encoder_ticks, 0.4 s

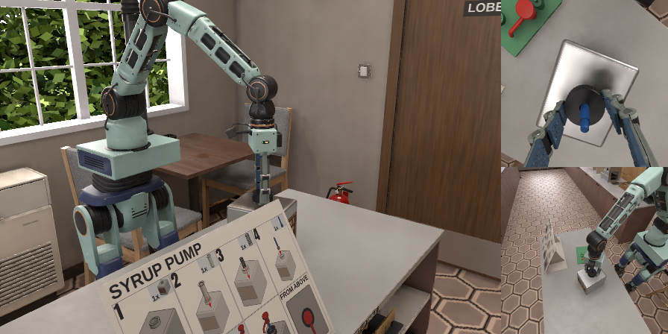R joints 4 35 16 97 -13 49 -31, 540 74 181, 0 0 -100, -76 65 0, 56. Torso joints 456. Camera 1215 -774 598, -62 73 -30, 77 64 -1
2091,2451,2233,3154,1903,2608,1693,56,456

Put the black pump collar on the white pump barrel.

2077,2452,2216,3155,1915,2602,1753,47,455
